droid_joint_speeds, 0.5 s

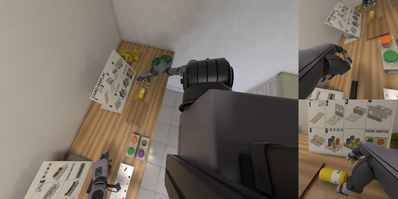R joints -21 39 49 -42 47 107, 279 -485 943, 12 60 -79, 98 -19 1, 72, tips 15 3 124, 24 90 125, 5 90 125, -11 40 66, -27 38 59. L joints -5 7 103 -140 77 112, 389 107 1058, 9 1 -100, -41 91 -3, 0, tips 33 -78 95, 26 -110 121, 5 -40 64, -11 -37 59, -27 -36 54. Torso joints 728. Base. Camera 167 -53 1813, 5 -34 -94, -99 -14 0

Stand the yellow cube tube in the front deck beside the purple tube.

[0.18, -0.17, -0.23, -0.11, 0.03, -0.12, 0.34, 0.000, 0.013, 0.000, 0.000, -0.007, 0.000, 0.000, -0.009, 0.000, 0.000, 0.000, -0.001, 0.000, 0.000, 0.002, 0.00, 0.00, 0.00, 0.00, 0.00, 0.00, 1.00, 0.000, 0.000, 0.000, 0.000, 0.000, 0.000, 0.000, 0.000, 0.000, 0.000, 0.000, 0.000, 0.000, 0.000, 0.000, 0.000, 0.000, 0.000, 0.000]
